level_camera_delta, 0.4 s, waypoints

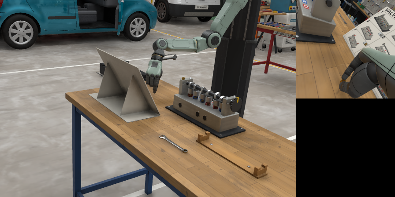R 83 649 1895, 0 100 0, -25 0 -97, 0, tips 19 42 148, 22 68 150, 8 54 76, -13 50 68. Base. Camera 1549, 2 35 94, 100 -7 0

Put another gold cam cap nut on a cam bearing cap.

R509457493500482499501t503514495i502485495m500500500r500502499 B500500500
